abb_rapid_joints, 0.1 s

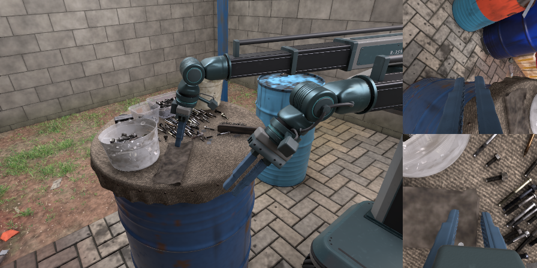R joints 22 168 168 -6 -77 22, 773 -494 20, 17 -18 -97, -69 -72 1, 29. L joints -24 144 147 0 -49 -110, 825 -173 70, 59 -27 -76, 52 -60 61, 13. Torso joints 643. Camera 1101 129 439, -48 -72 -50, -81 58 -5
T_ROB_R: MoveAbsJ [22.4,167.8,167.8,-5.8,-76.8,21.9], vmax, fine, tool0;
T_ROB_R: g_MoveTo 29.0;
T_ROB_L: MoveAbsJ [-23.8,143.9,146.5,0.3,-49.3,-110.1], vmax, fine, tool0;
T_ROB_L: g_MoveTo 12.6;
Set_torso [642.9];

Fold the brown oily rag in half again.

T_ROB_R: MoveAbsJ [22.8,174.2,174.2,-4.4,-80.0,21.1], vmax, fine, tool0;
T_ROB_L: MoveAbsJ [-23.8,144.1,146.7,0.2,-49.3,-110.0], vmax, fine, tool0;
